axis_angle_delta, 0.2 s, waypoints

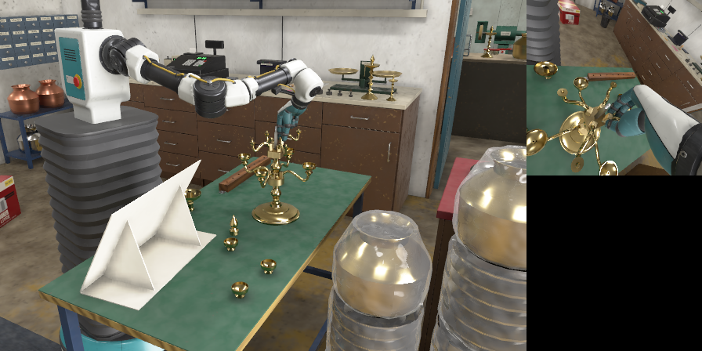R 379 -540 294, -15 3 -99, 45 89 -4, 6, tips 16 36 125, 22 61 127, 4 53 125, -10 38 59, -21 38 54. Base. Camera -760 -1500 740, 68 63 -37, 68 -74 -1

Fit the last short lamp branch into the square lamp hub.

position: 0.0 0.0 -0.7; rotation: 0.75 0.37 0.55 0.6; gripper: 0.0; thumb: 0.0 0.9 -0.3; index: -0.1 -0.4 -0.2; middle: 0.0 -0.5 -0.3; ring: 0.0 0.0 0.0; little: 0.1 0.1 0.2
base: 0.0 -0.1 0.0
